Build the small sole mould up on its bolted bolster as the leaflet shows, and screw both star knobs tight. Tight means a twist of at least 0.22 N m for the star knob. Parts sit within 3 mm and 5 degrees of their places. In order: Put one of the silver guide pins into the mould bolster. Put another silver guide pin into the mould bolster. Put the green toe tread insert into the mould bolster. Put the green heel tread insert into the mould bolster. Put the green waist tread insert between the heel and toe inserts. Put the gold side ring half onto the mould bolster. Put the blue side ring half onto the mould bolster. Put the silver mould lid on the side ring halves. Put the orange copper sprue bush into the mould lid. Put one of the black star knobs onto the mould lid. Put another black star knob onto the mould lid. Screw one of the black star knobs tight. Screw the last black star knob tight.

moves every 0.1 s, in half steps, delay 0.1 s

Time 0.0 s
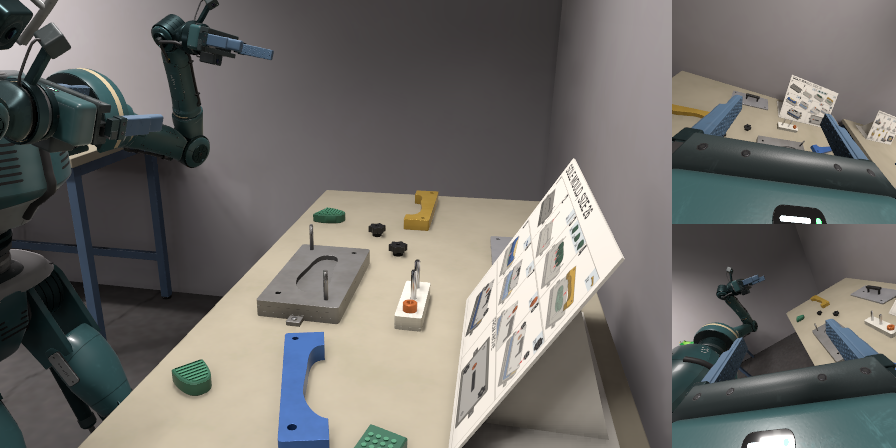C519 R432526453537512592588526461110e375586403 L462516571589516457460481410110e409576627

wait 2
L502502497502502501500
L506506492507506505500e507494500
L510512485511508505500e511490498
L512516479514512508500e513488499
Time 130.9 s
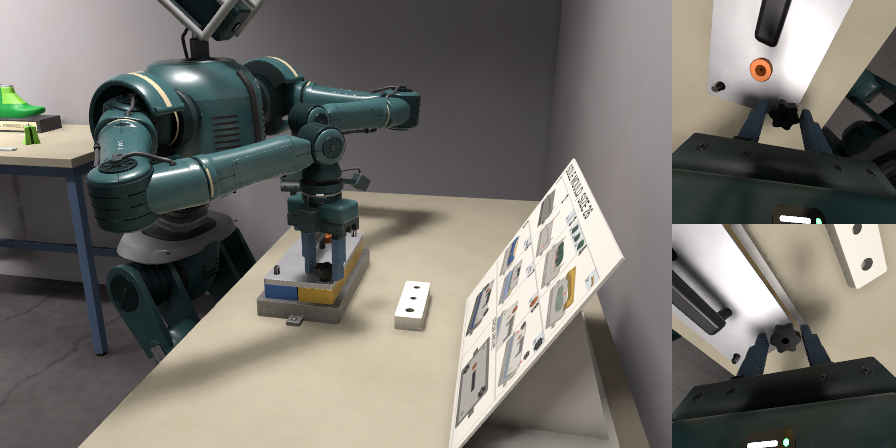C519 R496601486501600499591499458046e431554448 L487602545499600500401499488046e537551601

R500500500500390500500 L500500500500390500500
R500500500500388500500 L500500500500388500500
R500500500500390500500 L500500500500390500500
R500500500500388500500 L500500500501390498500
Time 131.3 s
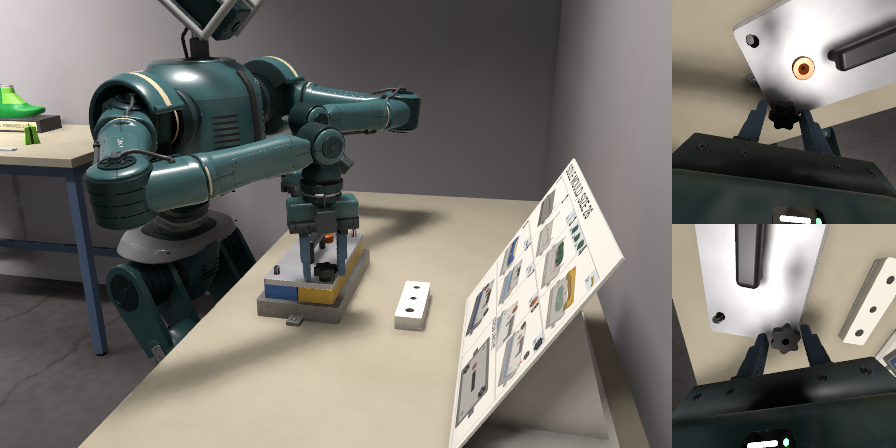C519 R496601486501600499596499526046e431554448 L487602545498600500432499427046e537552601

R500500500500388500500 L500500500501388498500e501496498
R500500500498390499500e503488500 L500500500500388500500
R500500500498398499500 L500500500500396500500
R501498498500434500500 L500500500500434500500
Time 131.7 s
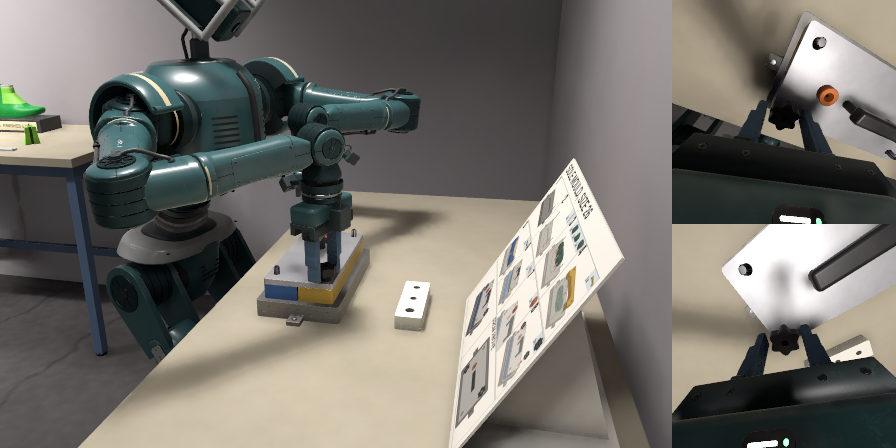C519 R496601486501600499539500592046e431552448 L487602545499600500515500401046e537553601

R500500500
R500502500500496500500
R500500500500500500476 L499500502500500500476
R500500500
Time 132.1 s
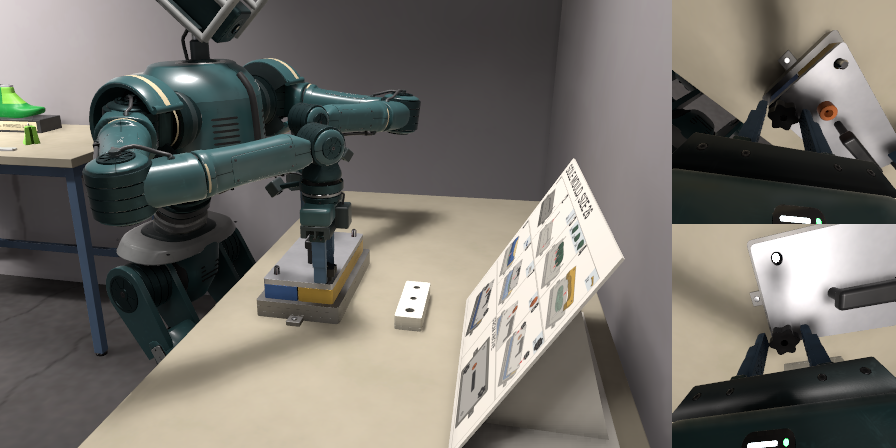C519 R496601486501600500520500598045e431552448 L487602545499600500534500406046e537553601

L500500500
hold
hold
hold
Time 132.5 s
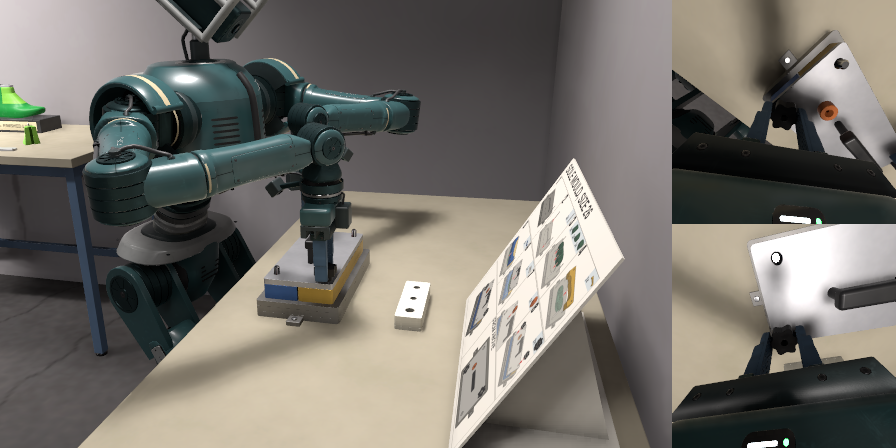C519 R496601486501600500520500598033e431552448 L487602545499600500535500406033e537553601

R500500500500546500500 L500500500502546501500
R500500500500590500500 L500500500500590500500
R500500500500610500500 L500500500500610500500
R500500500500612500500 L500500500500612500500
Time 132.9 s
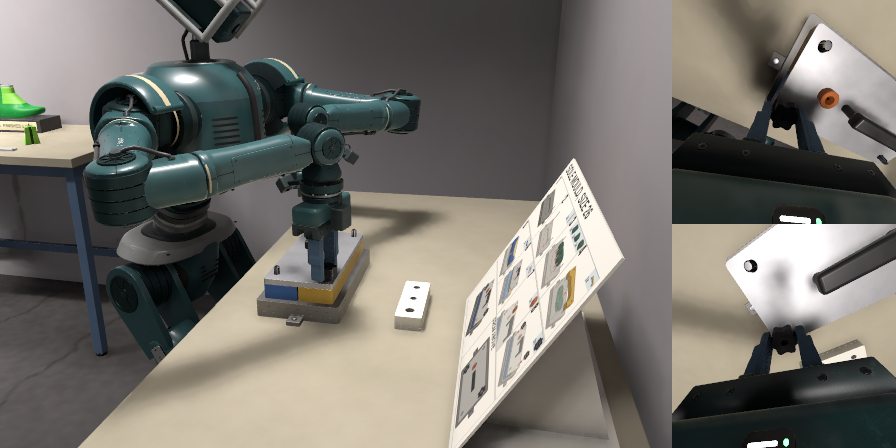C519 R496601486501600500566499575033e431553448 L487602545499600500484500401033e537552601

R500500497500612500500 L500500500500612500500
R500500497502612501500 L500500500500612500500
R500500497502612501500 L500500500500612500500
R497500498502612501500 L502500501500612500500
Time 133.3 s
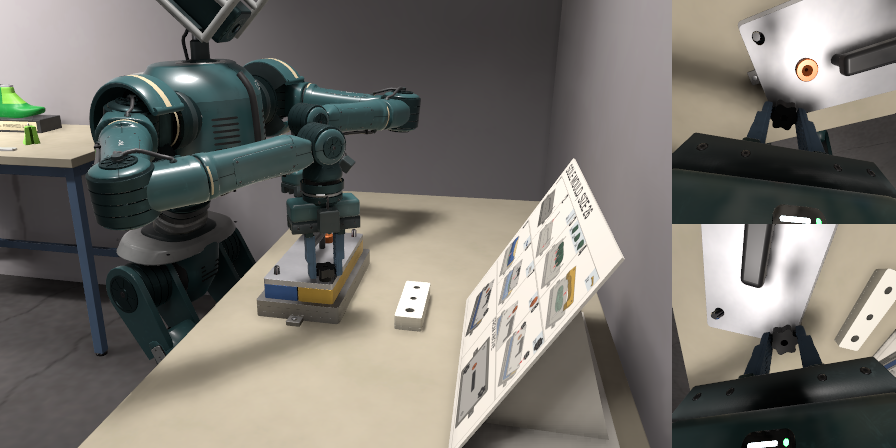C519 R496601487501600499600499505033e432554448 L487602545499600500417499444033e537552601

R497500498502612501500e494500498 L502500501500612500500
R497500498502612501500 L502500501500612500500
R495500497503612500500 L502500501500612500500
R495500497503612500500 L502500501500612500500
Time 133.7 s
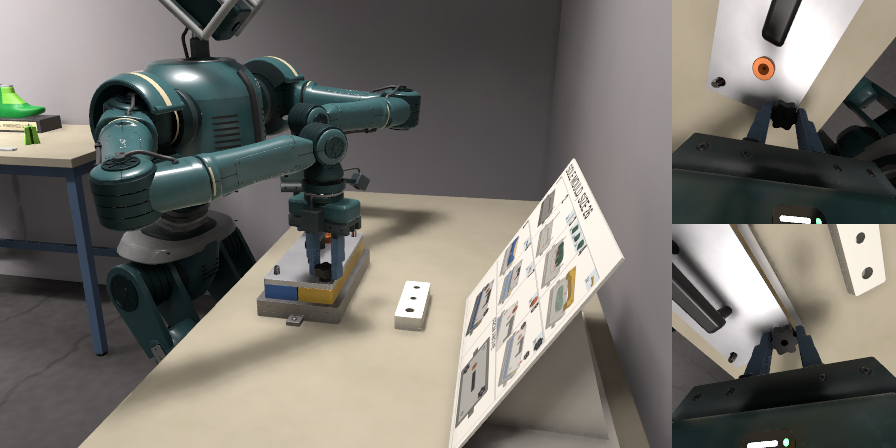C519 R496601486501600499572498431033e432555449 L487602545498600500402499522033e537550601

R494500498503614500500 L502500501500612500500
R494500498502614501500 L502500501500612500500
R493500500502612501500e494500498 L502500501500612500500
R493500500502612501500 L502500501500612500500
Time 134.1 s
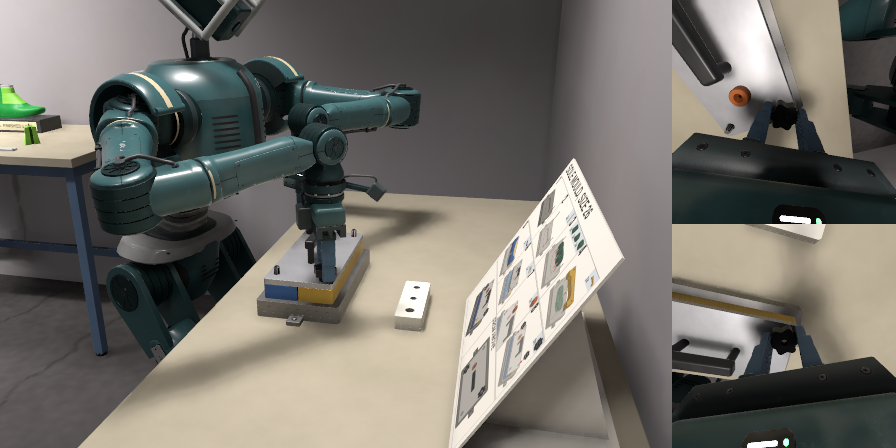C519 R497601486501600499509499400033e432556449 L487602545498600500440499580033e537550601

R493500500502612501500 L502500501500610500500
R494500501502612501500 L502500501500612500500
R493500503503610500500 L503500500500612500500
R493500503503612500500 L503500500500612500500
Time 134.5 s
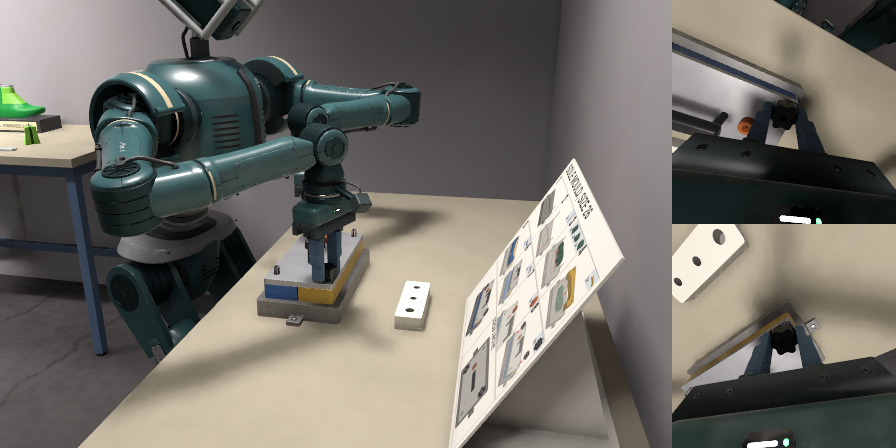C519 R496601486501600499434499425033e432556449 L487602545499600500517500599033e537549601

R493500503503612500500e494502498 L503500500500612500500
R495500504503604500500 L503500500500604500500
R495500504503568500500 L503500500500568500500
hold
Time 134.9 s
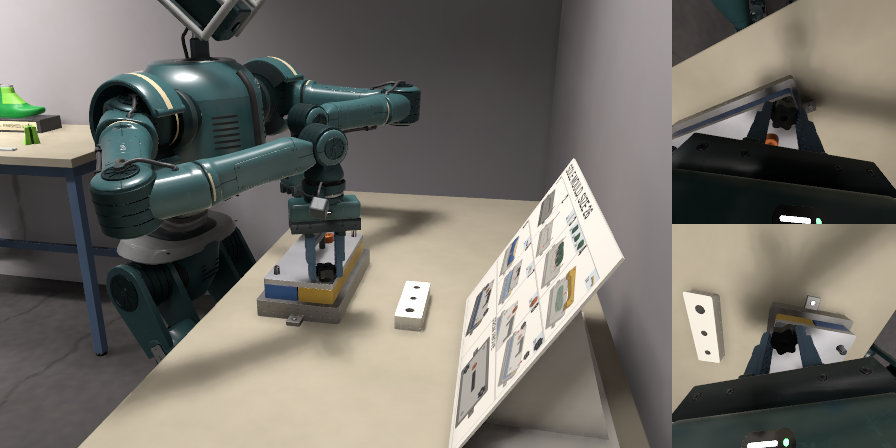C519 R496601486500600499400500493033e432557449 L487602545499600500581501559033e538548601

hold
hold
R497500505503504500514 L501500498499504502514
hold
hold
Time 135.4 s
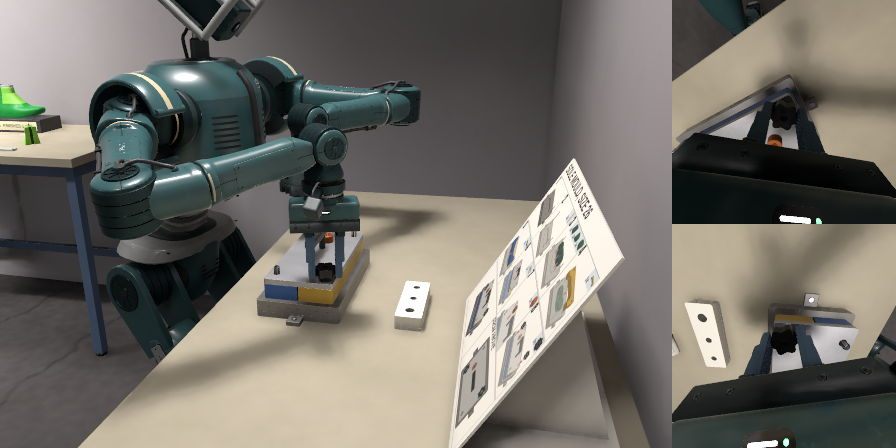C519 R496601486500600499400500495033e432557449 L487602545499600500582501557035e538548601

L500500500
R501486498500500500500 L500486500500500500500
R501462498 L499462502
R500440493498500496503 L500440500497500498503
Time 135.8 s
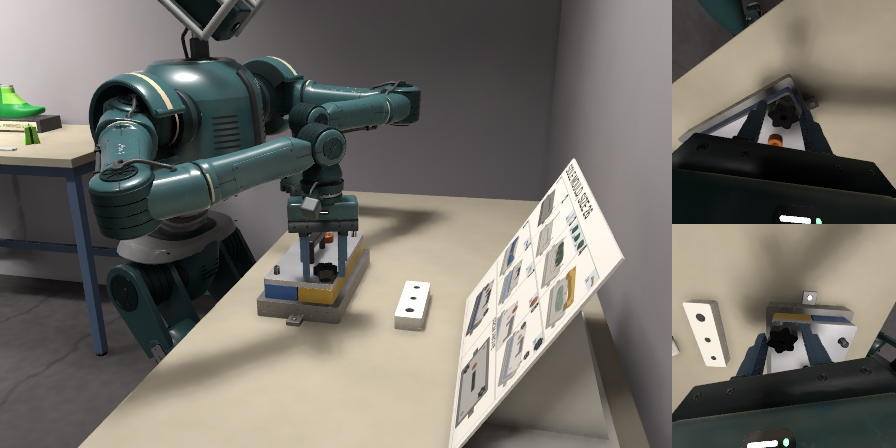C519 R496600486500600500400500496047e431557449 L487601545498600500583501556047e538548601

R499430484497500491500 L500430497491500496500
R498430467494500481510 L502432494480500493508
R497442452489500473500 L503440492471500492500
R495450441486500468507 L501448491466500489507
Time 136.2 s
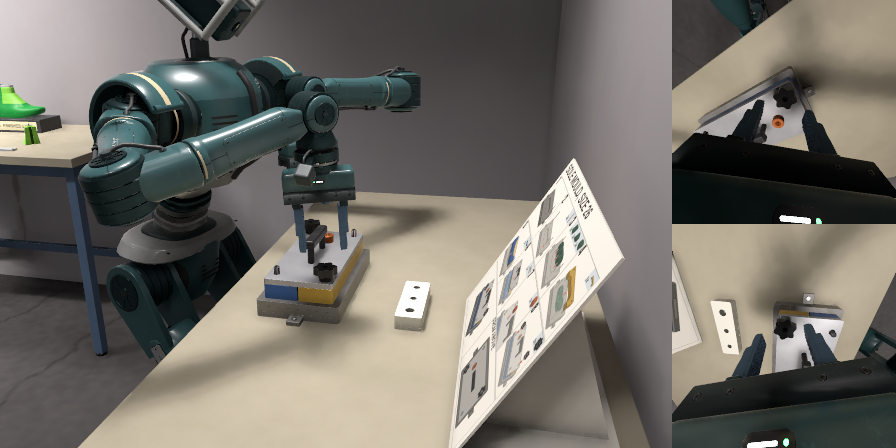C519 R495587483508600497400508496057e429552447 L487588544501600492583503556058e538540603

R495454438485500465500 L501452491465500488500
R495456441487500466505 L503456492468500490505
R497462449488500472500 L503462492471500492500
R498472464489500480500 L502474494480500493500
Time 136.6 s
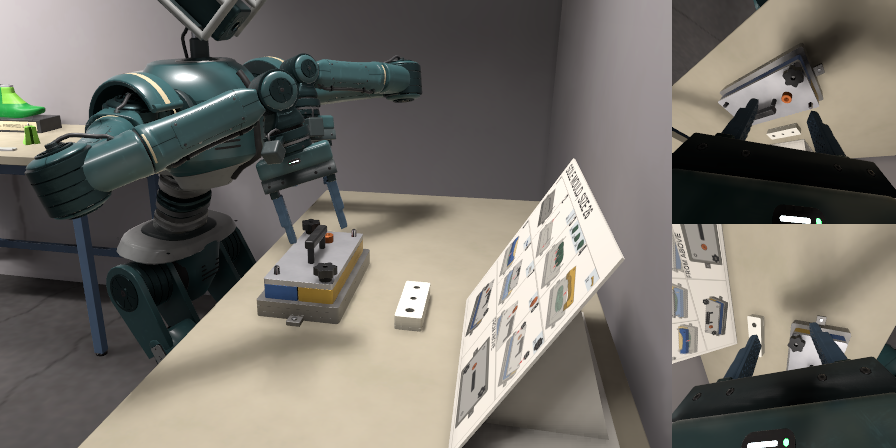C519 R494575469534593486406533493069e410548445 L488576543509594466583512554070e539535610

R500488483495500489500 L500488497490500498500
R501498496500500497500
hold
hold
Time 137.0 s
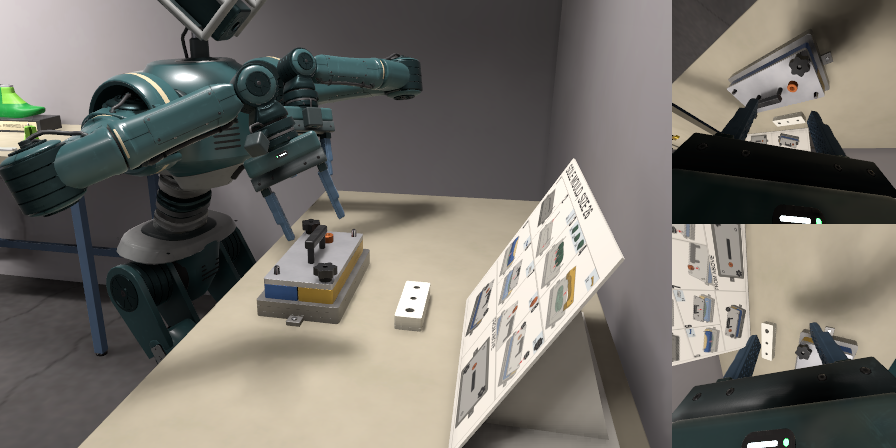C519 R494573465540590483408539492069e407548445 L488574542511591459584514553070e540535611

hold
hold
hold
hold
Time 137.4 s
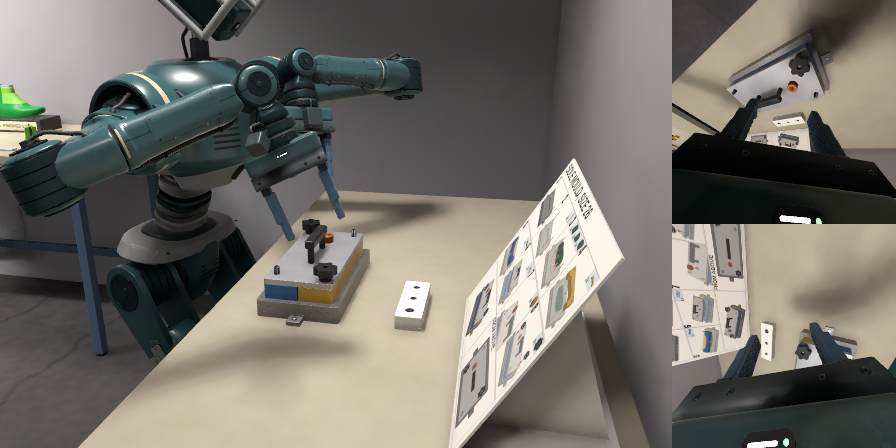C519 R494573466539590483408539492069e408548445 L488574542511591459584514553070e540535611

hold
hold
hold
hold
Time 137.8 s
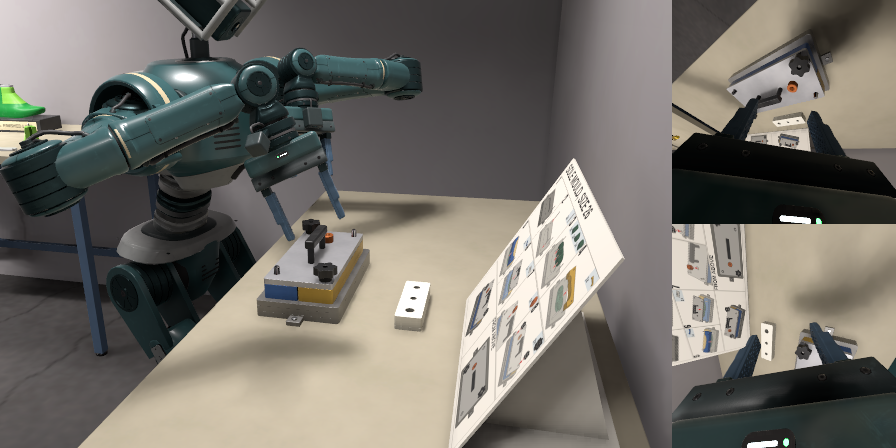C519 R494573466539590483408539492069e408548445 L488574542511591460584514553070e540535611

done
